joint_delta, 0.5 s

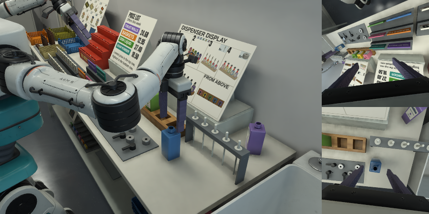R joints 84 84 -76 104 -89 98 39, 387 -464 970, 0 0 -100, -32 -95 0, 88. L joints 91 55 -73 91 -67 74 -164, 540 174 1090, 21 -60 -77, 41 77 -48, 128. Torso joints 365. Base. Camera -178 -895 1445, 66 55 -51, 64 -77 0

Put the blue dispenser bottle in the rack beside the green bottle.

R494497497500496494502502 B500500500
